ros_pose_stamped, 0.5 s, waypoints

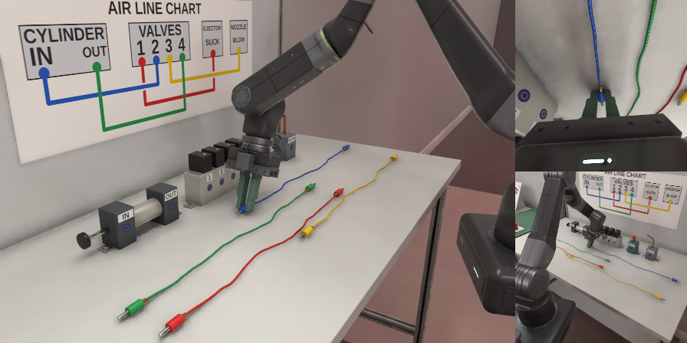R 636 -37 16, 12 31 -94, -93 37 0, 13. Camera 423 852 419, 19 -92 -33, -98 -20 0
pose: {position: {x: 0.6358, y: -0.0370, z: 0.0159}, orientation: {x: -0.555, y: 0.814, z: 0.096, w: 0.141}}
gripper: {position: 0.0133}

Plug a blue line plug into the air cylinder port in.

pose: {position: {x: 0.6437, y: -0.0207, z: 0.0580}, orientation: {x: -0.470, y: 0.866, z: 0.080, w: 0.153}}
gripper: {position: 0.0000}
